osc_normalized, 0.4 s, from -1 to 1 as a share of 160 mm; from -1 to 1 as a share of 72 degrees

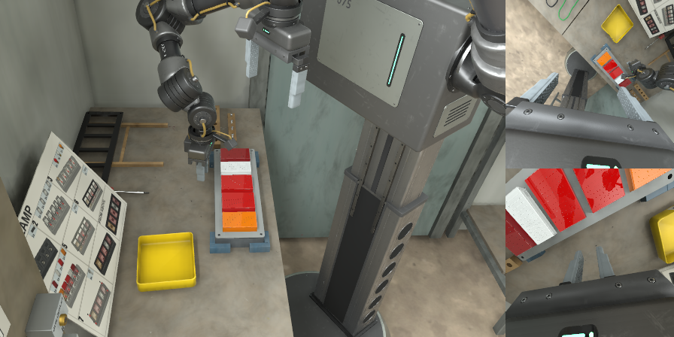R 290 -318 108, 0 0 -100, 74 68 0, 25. L 314 -39 541, 0 0 -100, 0 -100 0, 110. Base. Camera 795 491 967, -49 -57 -66, -79 61 6

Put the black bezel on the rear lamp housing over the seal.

[0.144, -0.459, -0.020, 0.005, -0.001, -0.216, 0.54, 0.000, 0.000, 0.000, 0.000, 0.000, 0.000, -1.00, 0.000, 0.000, 0.000]
